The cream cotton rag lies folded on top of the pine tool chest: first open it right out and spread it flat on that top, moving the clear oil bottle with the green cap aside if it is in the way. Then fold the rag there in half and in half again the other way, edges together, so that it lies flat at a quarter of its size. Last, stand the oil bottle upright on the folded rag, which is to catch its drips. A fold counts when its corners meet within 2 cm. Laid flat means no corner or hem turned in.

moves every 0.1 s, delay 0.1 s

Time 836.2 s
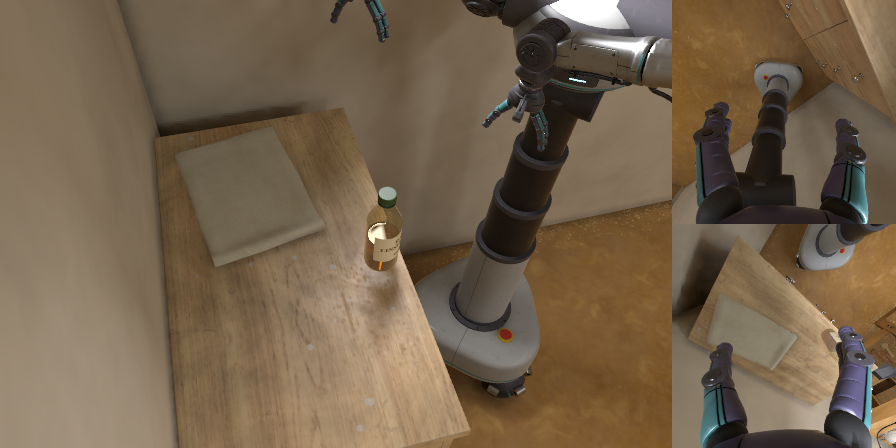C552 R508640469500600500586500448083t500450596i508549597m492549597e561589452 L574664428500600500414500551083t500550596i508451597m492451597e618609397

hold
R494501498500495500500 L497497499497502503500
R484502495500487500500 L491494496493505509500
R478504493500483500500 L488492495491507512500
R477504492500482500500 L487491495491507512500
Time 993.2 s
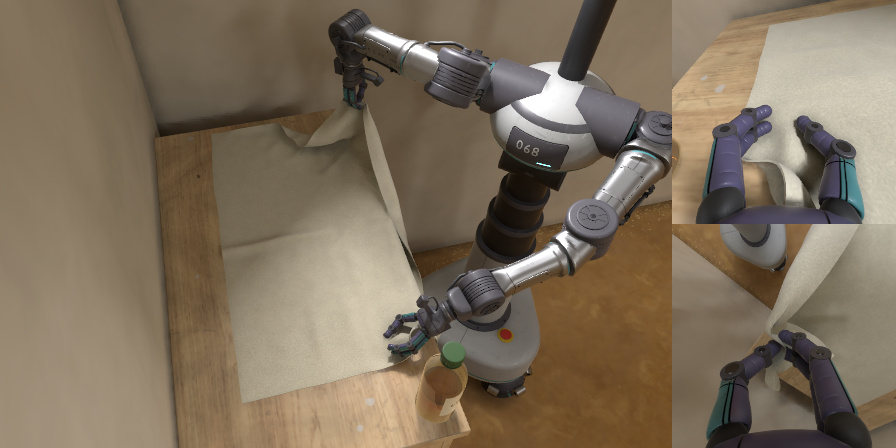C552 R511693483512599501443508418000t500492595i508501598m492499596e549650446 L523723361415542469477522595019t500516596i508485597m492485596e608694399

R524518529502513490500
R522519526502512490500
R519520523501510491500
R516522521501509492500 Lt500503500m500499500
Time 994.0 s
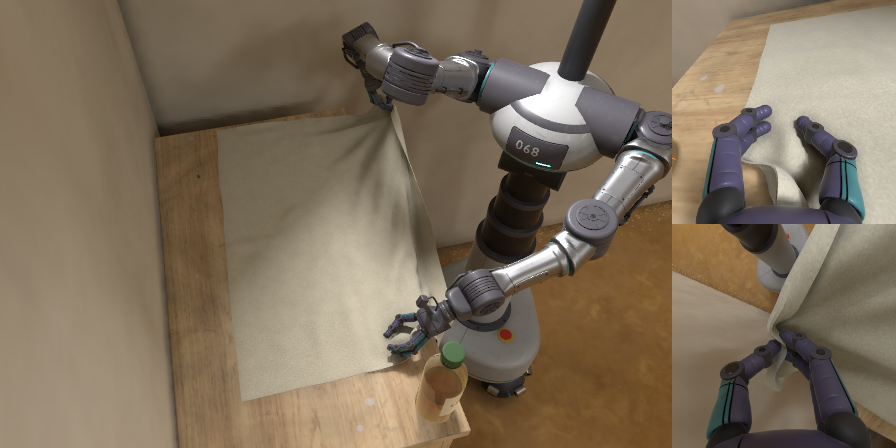C552 R528712503538593497425528440000t500492595i508501598m492499596e531655454 L523723361415542469477522595020t500516596i508485597m492485596e608694399

R507514509501504496500
R503505503
Lt500503501
hold
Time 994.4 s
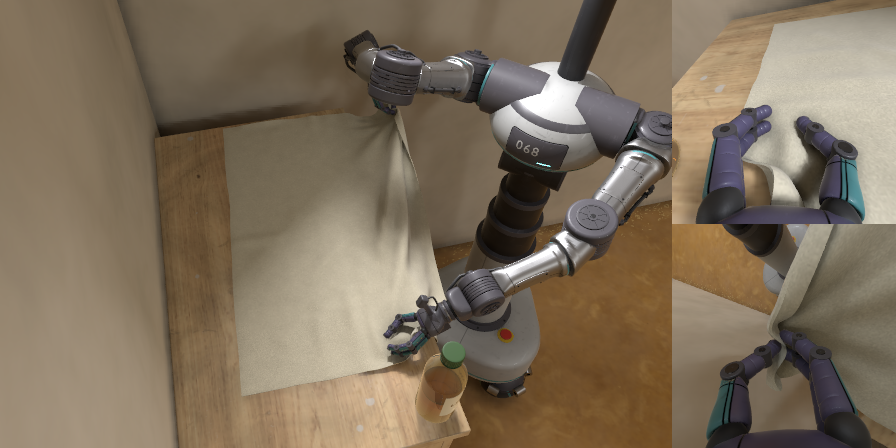C552 R531718506542591496424533444000t500492595i508501598m492499596e525659458 L523723361415542469477523595020t500516596i508485597m492485597e608694399

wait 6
Lt500502502m500500499
hold
Rt500524484i500477484m500482488
Rt500507499i500497498m500502501
Rt500476506i500531503m500534505
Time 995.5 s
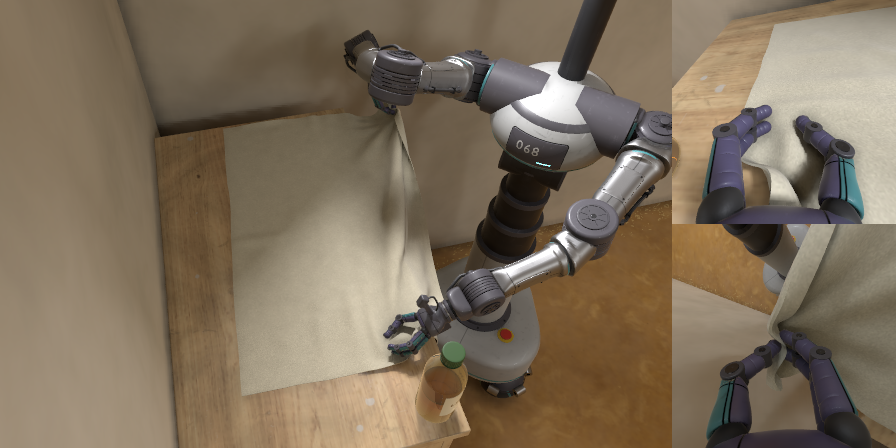C552 R531717506542591496424532444000t500492595i508501598m492499596e525659458 L523723361415542470477522595019t500516597i508485597m492485596e608694399

Rt500458501i500543500m500544502 Lt500503500
Rt500459498i500541498m500541498 Lm500500501
Rt500476495i500526495m500526495
Rt500492497m500512496
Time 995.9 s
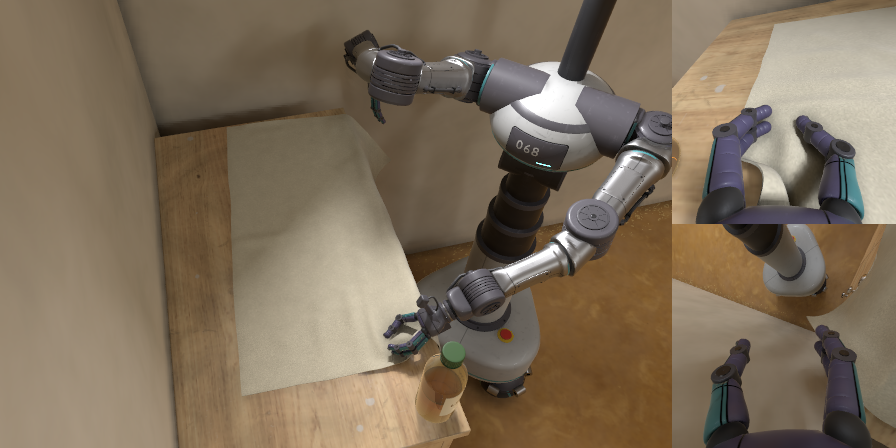C552 R531717506542591496424533444068t500458599i508538601m492537601e525659458 L523723361415542470477522595019t500516596i508485597m492485596e608694399

Ri500504498
hold
hold
hold
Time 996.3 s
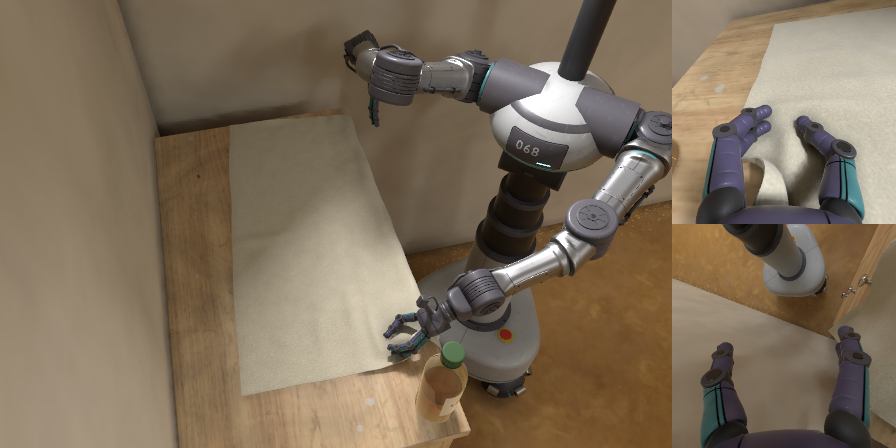C552 R531717506542591496424533444083t500451596i508549597m492549597e525659458 L523723361415542469477522595020t500516596i508485597m492485597e608694399

hold
R497495500
R492483501
R488476500500499500500 Lm500500499
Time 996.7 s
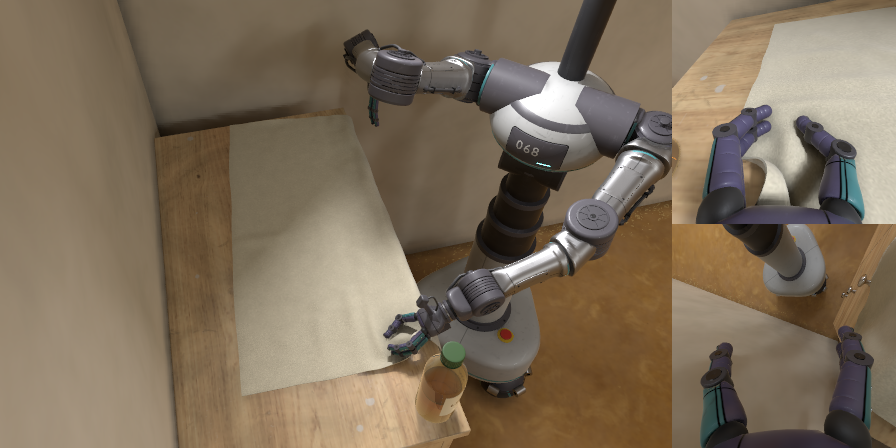C552 R530717506542591496424533444083t500450596i508549597m492549597e525658458 L523723361415542469477523595020t500516596i508485597m492485597e608694399

R486476496499497502500
R485480492499494504500
R483486487498491506500
R482490482497488508500
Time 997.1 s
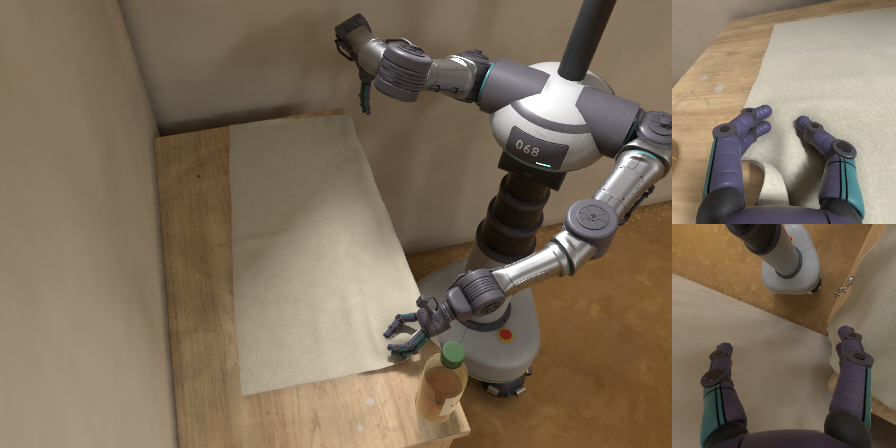C552 R524707505539592497426530440083t500450596i508549597m492549597e529655456 L523723361415542469477523595020t500516596i508485597m492485596e608694399

R482492479497486509500e519491490 Lm500500501
R482494479497486510500
R483494479497486510500
R482494478497486510500
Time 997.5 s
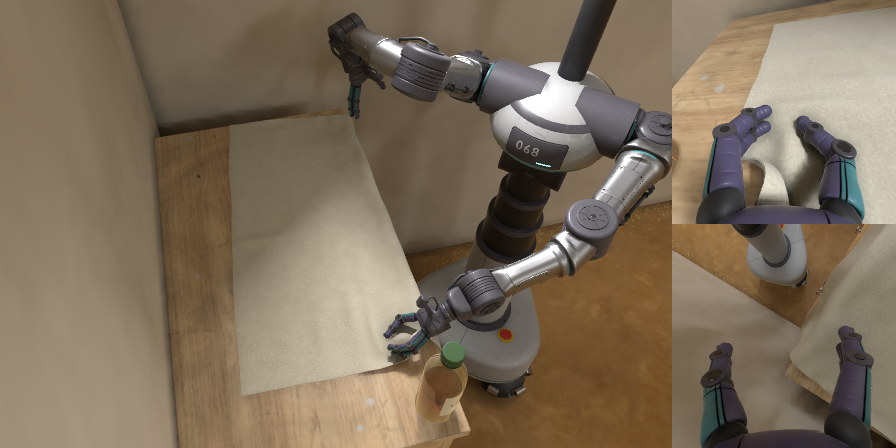C552 R516703496527596499436517425083t500450596i508549597m492549597e536651452 L523723361415542469477522595020t500516596i508485597m492484597e608694399

R482495478497485510500
R482497479497485509500
R481501478498485507500
R480505477498484505500
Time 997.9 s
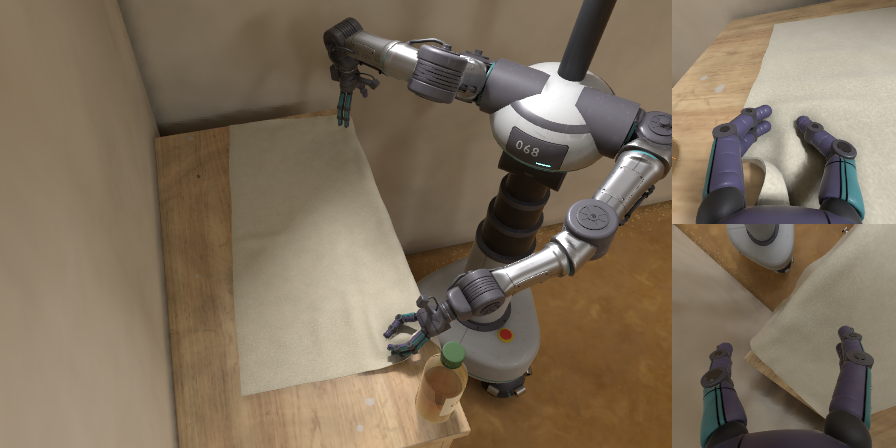C552 R508701487512599500453505412083t500450596i508549597m492549597e542650449 L523723361415542469477522595020t500516596i508485597m492485597e608694399

R480509477499483504500
R480511477499483503500
R479512476499482502500
R479512476499482502500 Lm500501500
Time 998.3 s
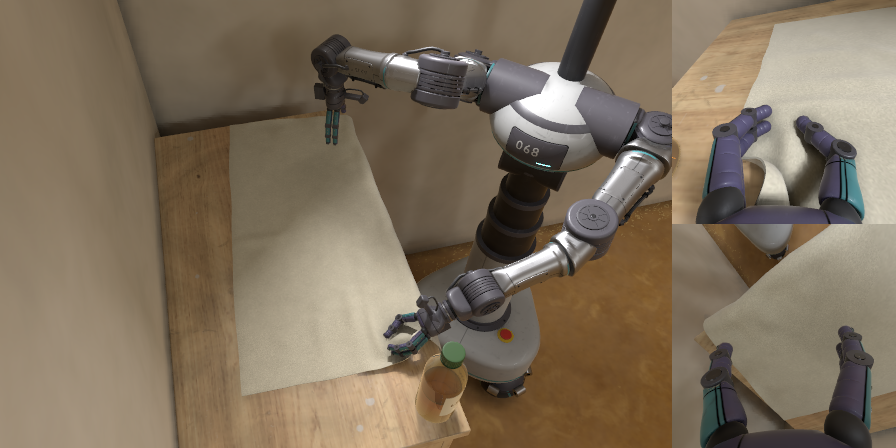C552 R499705477506600500477501403083t500450596i508549597m492549597e542653447 L523723361415542469477522595020t500516596i508485597m492485597e608694399

R480512476499483502500
R480512477499483502500
R479513477499483502500 Lm500501499
R479513476500483502500
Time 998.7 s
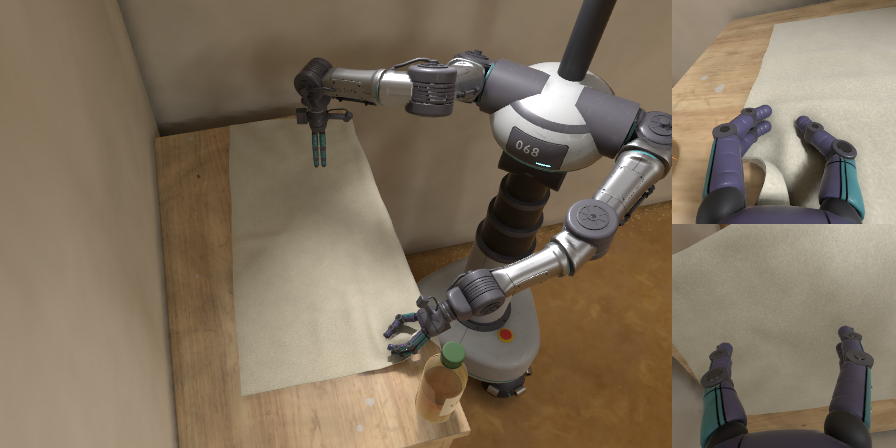C552 R489710466504600500504500400083t500450596i508549597m492549597e539657446 L523723361415542469477522595020t500516596i508485597m492485597e608694399

R480512476500482502500 Lm500500499
R483510480499485502500
R491505490499492502500
hold
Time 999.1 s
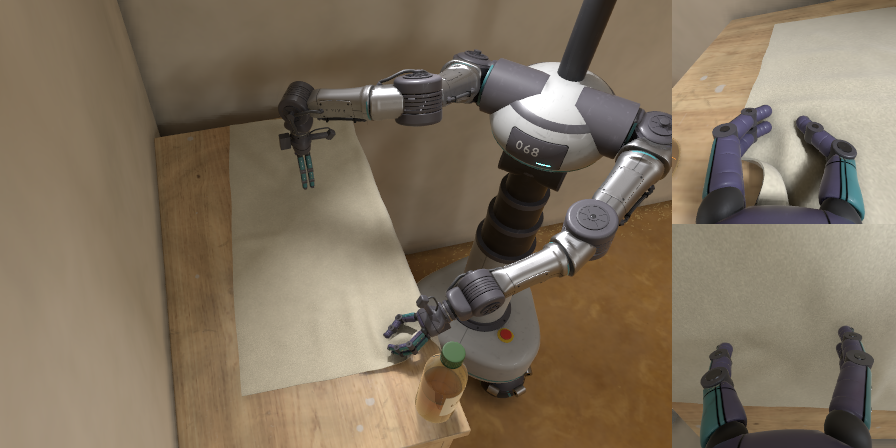C552 R481716456501600500530500404083t500450596i508549597m492549597e534662447 L523723361415542469477522595019t500516596i508485597m492485596e608694399

R500500500500500500500 Lm500500501
hold
hold
hold
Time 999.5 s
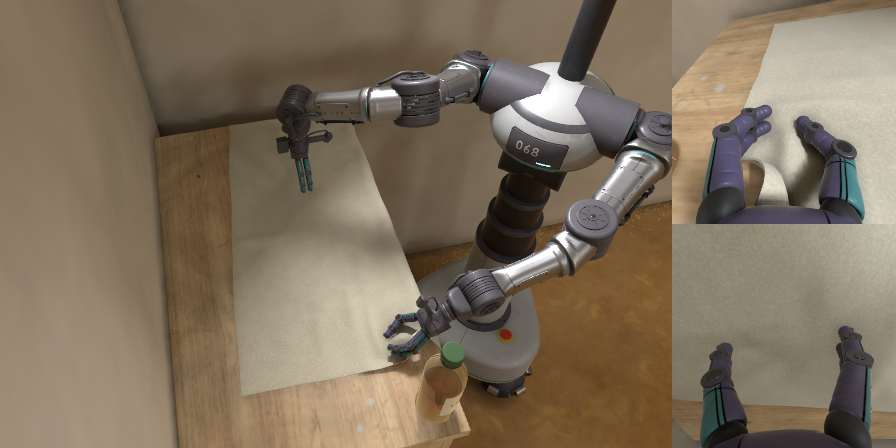C552 R480716455500600500531500405083t500450596i508549597m492549597e534663447 L523723361415542469477522595020t500516596i508485597m492485597e608694399

R500510500
R500520500500501500500
R500518500
R500511500
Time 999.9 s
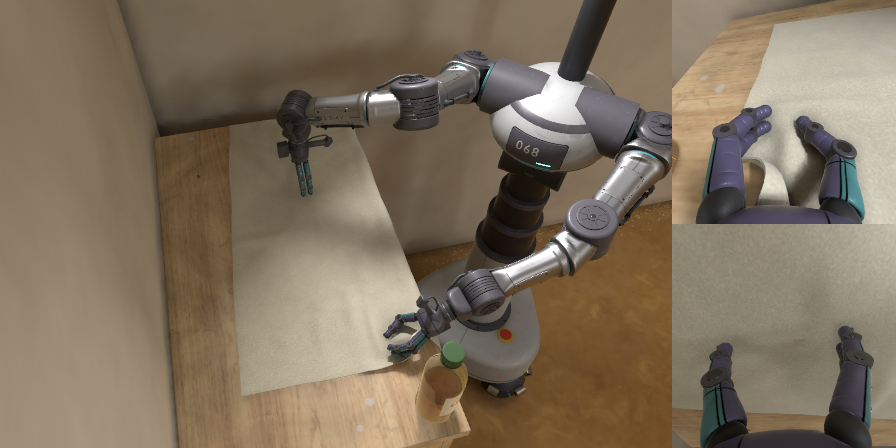C552 R480720455500600500531500405083t500450596i508549597m492549597e533665446 L523723361415542469477522595020t500516596i508485597m492485597e608694399

R501505500
hold
R500501500
hold
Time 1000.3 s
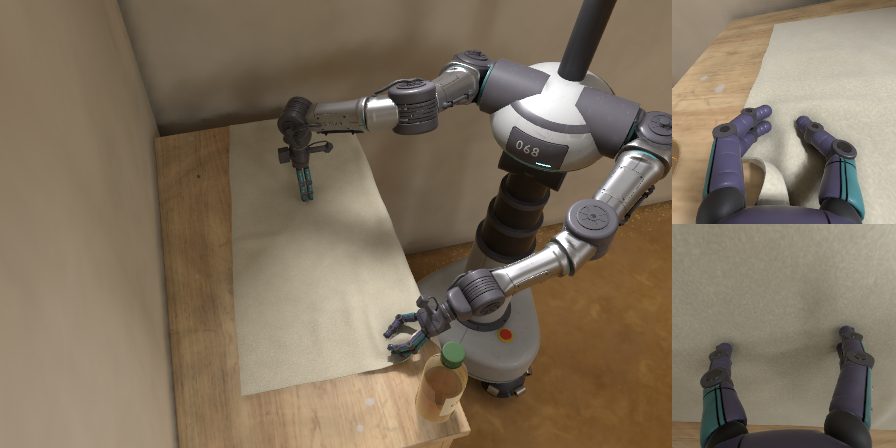C552 R480723455500600500530500405083t500450596i508549597m492549596e533666446 L523723361415542469477522595020t500516596i508485597m492485597e608694399

hold
L501488502
L501477506500501499500
L504482520501503497500t500499500e515481486
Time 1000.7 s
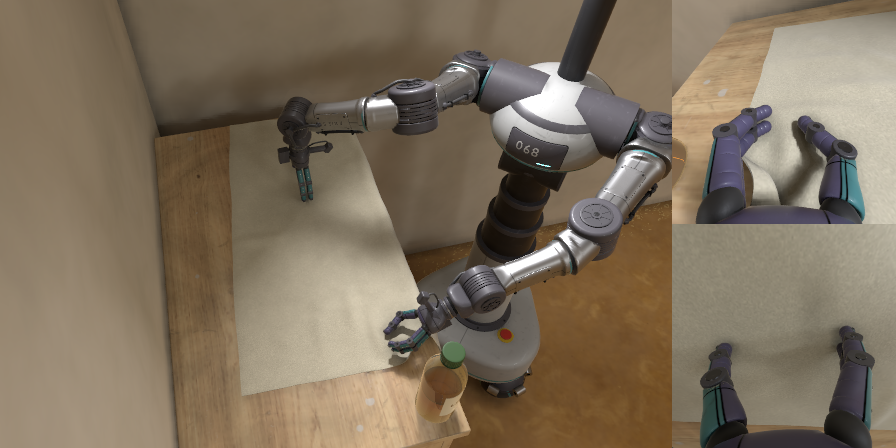C552 R480723455500600500531500405083t500450596i508549597m492549596e533666446 L523719362415542470478523595021t500518596i508485597m492485597e609692398

R500501500 L508494535502505494500e519487485
L511499543502506494500
Rm500500501 L511501547502506494500
L510501548502507493500
